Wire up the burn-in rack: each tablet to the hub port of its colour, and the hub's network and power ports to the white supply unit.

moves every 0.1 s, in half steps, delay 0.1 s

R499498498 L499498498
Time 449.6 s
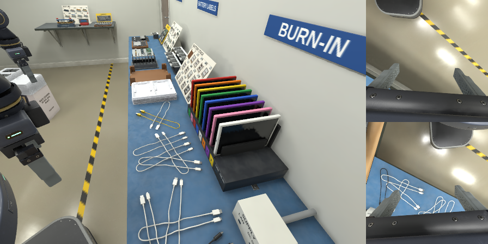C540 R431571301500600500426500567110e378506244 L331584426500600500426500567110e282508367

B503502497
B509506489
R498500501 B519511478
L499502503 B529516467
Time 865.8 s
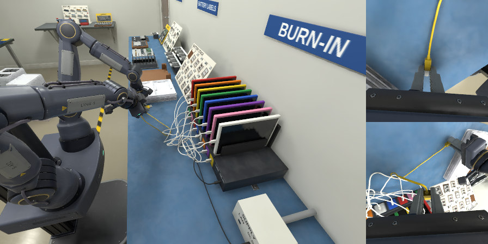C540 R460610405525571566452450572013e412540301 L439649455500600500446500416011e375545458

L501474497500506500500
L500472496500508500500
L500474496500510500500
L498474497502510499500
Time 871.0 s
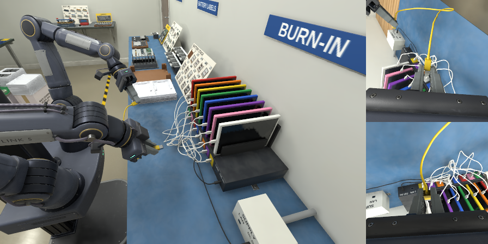C540 R479606340548580536467479592013e381540290 L455597396550567445455575549011e351539446

R543526470493504497500 L516504469493516493500
R545528471493504497500 L516504469491516494500
R547528472493504497500 L518504469492516495500
R548528474493504497500 L520504468492516495500
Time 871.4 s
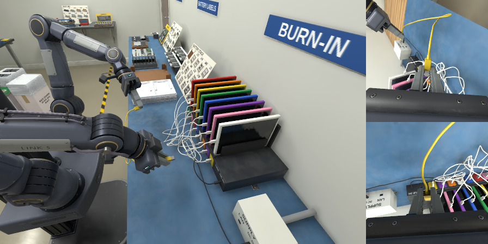C540 R489612334551581530470484594013e389539292 L459598389546561436464579550011e359539447

R548530479493504497500 L518506469492516495500
R546528482493504497500 L517506470494514494500
R543526489493504497500 L516506473495512496500
R538526497493504497500 L514506474496512498500
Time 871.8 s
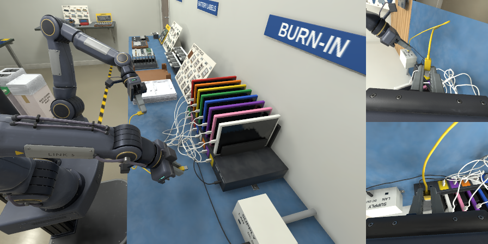C540 R500619330552582525472489595013e400540293 L464600382540557428473582550011e369539447

R541528505493504497500 L517506475496510498500
R544532510493504497500 L520508475494510499500
R549536514493502497500 L522510474494510499500
R553538516493502497500 L524514475496510498500
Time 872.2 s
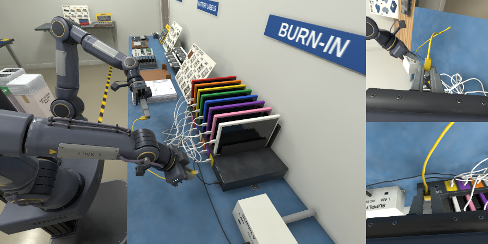C540 R510626331554582519474494596013e411541296 L468601377534554423478584549011e378541448

R553536516493504497500 L523514473496508498500
R550536518 L520514473496508498500
R540532517496502498500 L518512476496508498500
R529528512496502498500 L519510481496506498500
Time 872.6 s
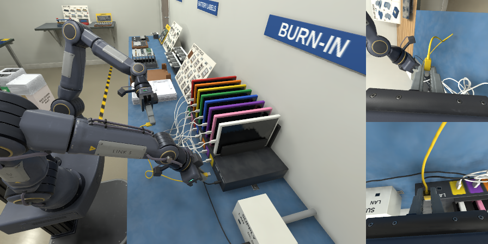C540 R522635335556582515476499597013e427546303 L474605370529551419483586548011e391545448

R519520514 L514508484497504499500
R510512515e520512509 L509504487499504498500
R502508522 L502502492
R498508527
